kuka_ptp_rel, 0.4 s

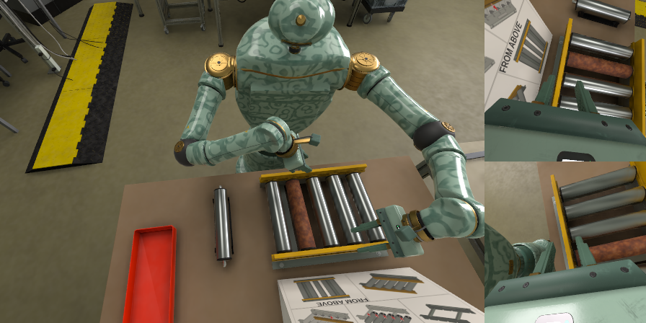R joints 88 22 -59 117 -121 98 -36, 424 46 960, -6 60 -80, 99 11 1, 40. L joints 100 34 -67 66 -103 100 -83, 662 159 967, 7 -61 -79, -99 -12 0, 40. Torso joints 191. Base. Camera 781 -136 1583, -50 -3 -87, -2 100 -2

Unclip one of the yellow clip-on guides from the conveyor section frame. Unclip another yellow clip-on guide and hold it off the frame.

R: PTP_REL {A1 -0.42, A2 -3.39, A3 -4.10, A4 -2.75, A5 -2.27, A6 -1.02, A7 -0.04}
L: PTP_REL {A1 -2.10, A2 -2.11, A3 -0.77, A4 -2.68, A5 -0.34, A6 -2.25, A7 -0.95}
